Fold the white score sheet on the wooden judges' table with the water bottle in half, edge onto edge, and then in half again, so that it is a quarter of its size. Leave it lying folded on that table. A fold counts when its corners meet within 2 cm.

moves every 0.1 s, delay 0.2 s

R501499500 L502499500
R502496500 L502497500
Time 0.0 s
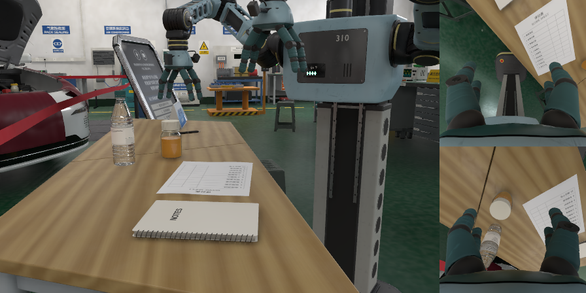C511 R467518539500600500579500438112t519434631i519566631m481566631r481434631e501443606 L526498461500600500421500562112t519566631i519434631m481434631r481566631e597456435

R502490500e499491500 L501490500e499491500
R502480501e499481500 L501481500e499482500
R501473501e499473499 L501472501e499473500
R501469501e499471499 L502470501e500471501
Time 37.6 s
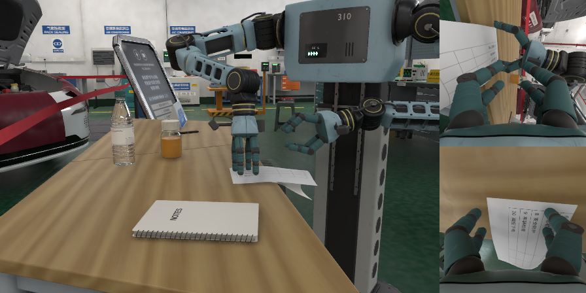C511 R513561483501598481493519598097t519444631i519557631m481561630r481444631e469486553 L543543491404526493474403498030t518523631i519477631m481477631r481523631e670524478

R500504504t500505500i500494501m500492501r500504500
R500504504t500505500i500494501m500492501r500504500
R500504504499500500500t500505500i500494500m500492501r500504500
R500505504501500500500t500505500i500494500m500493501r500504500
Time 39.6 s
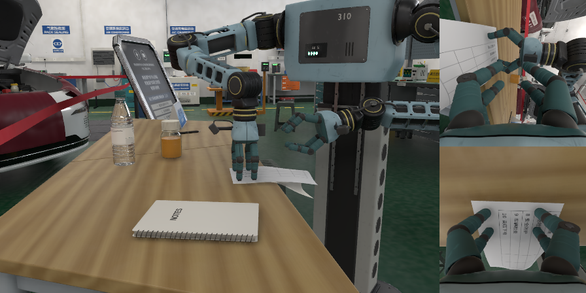C511 R513564486500600500493500600068t518458631i519542631m481544631r481457631e471486545 L543543491404526493474403498030t518523631i519477631m481477631r481523631e670524478

Ri500505500
R499504500500499500500t500495500 L496505501
R497504500500497500500t500494500r500497500 L490513503
R496504500500496500500i500506500 L485520504
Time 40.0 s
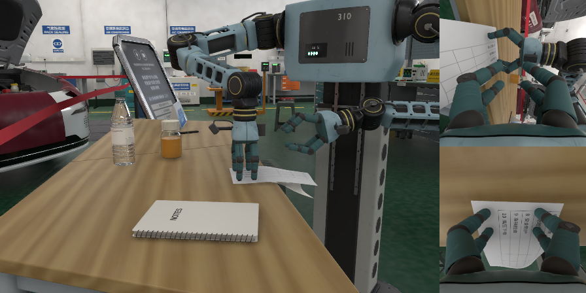C511 R513564486500600500493500600069t518457631i519542631m481544631r481456631e471486545 L543543491404526493474403498030t518523631i519477631m481477631r481523631e670524478

R497505500 L484523505
R498506500 L486525504
Ri500507500 L489526503
L492527502e492506518
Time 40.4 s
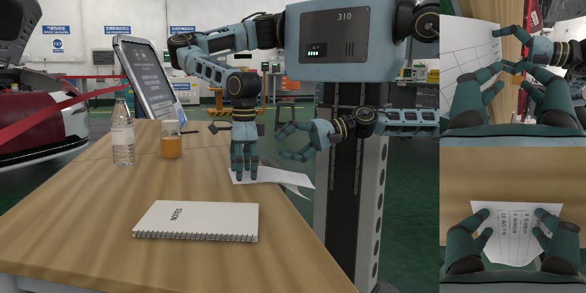C511 R512564486500600500490500599070t518456631i519542631m481543631r481455631e471486546 L538549492404525493475403498030t518523631i519477631m481477631r481523631e667527481

Rm500499501 L494527501e494505520
Ri500508500 L495528500e493504521
Rr500498501 L494528499e491505521
L493523500e491505517
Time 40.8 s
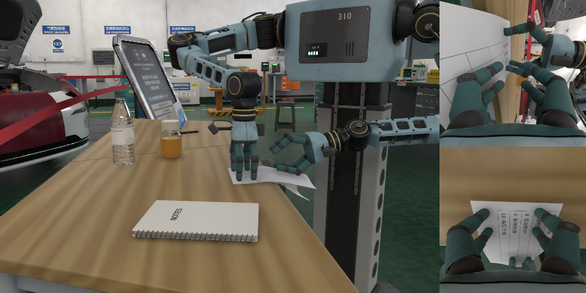C511 R512564486500600500490500599071t518456631i519543631m481543631r481455631e471486545 L536559493403525493475403498030t518523631i519477631m481477631r481523631e663530489

Rm500500501 L493516499e491505511
Rt500501500i500499500m500497500r500502500 L494510499e493503505
Rt500509500i500489500m500490500r500510500 L494506499i500498501m500496501
Rt500516499i500479499m500481498r500519498 Li500497501m500495501
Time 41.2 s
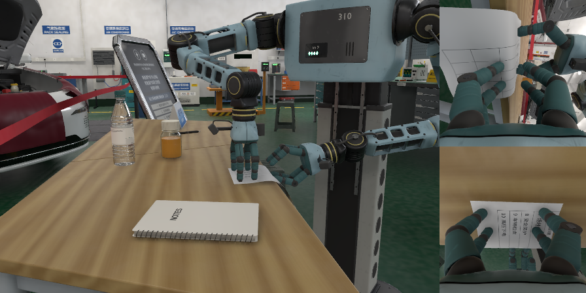C511 R513564486500600500489500599081t518452631i519549631m481543631r481456631e471486546 L534565493404525493475403498028t518523631i519479630m481480630r481523631e660531494

Rt500518499i500473498m500475497r500524497
R500506500i500478499m500478498r500521498 L498502500i500497501m500495501
R504506500t500510499i500484498m500483498r500515498 L500503500i500497501
R509506499i500490499m500487499r500505500 L502503500m500497501
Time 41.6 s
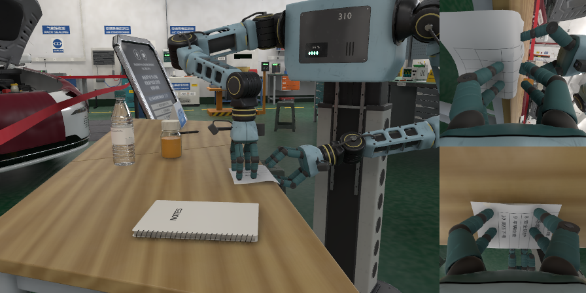C511 R513564486500600500489500599059t518463631i519538631m481536631r481468630e471486546 L533566493404526493474403498029t518523631i519478631m481477631r481523631e659531494

R512506500t500503500i500492499r500505500 L503502500
R514506501t500489501i500506501m500506501r500490501 L504501500m500501500
R515506501t500481501i500513501m500513501r500484501 L505499500i500501500
R515506502t500479501i500515501m500516501r500482501 L506498500m500502500
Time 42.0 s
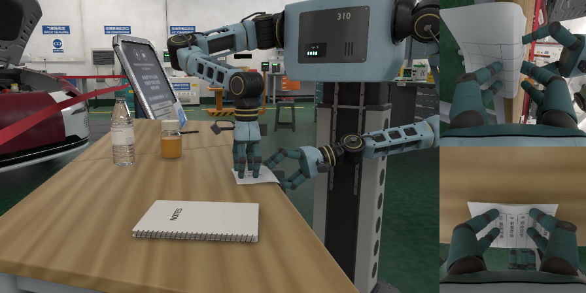C511 R515564486500600500489500599046t518471630i519533630m481533630r481468630e471486544 L533567493404526493474403498031t518523631i519476632m481474632r481523631e659531495

R515506502t500482500i500516500m500517500r500483500 L507498500
R515506503t500492500i500515500m500517500r500483500 L508498500
R515506503t500503500i500513499m500517499r500482499 L509499501
R512506503t500507500i500510499m500516499r500481499 L507499501
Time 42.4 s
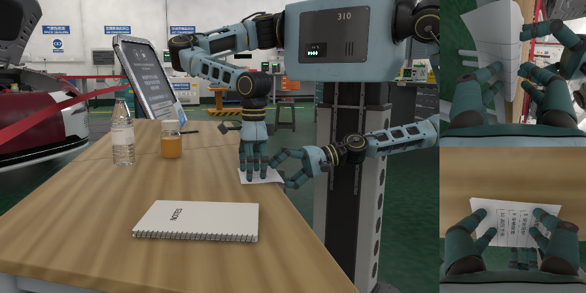C511 R519564486500600500489500599076t518449631i519542631m481538631r481463631e472487542 L535567493404526493474403498031t518523631i519476632m481476632r481523631e661530496

R508506502i500502500m500517499r500480499
Ri500495500m500517499
Ri500493500m500517499r500484498 Lt500497500i500503500m500504500r500497500
Ri500493500r500487498 Lt500496499i500506498m500506498r500495499
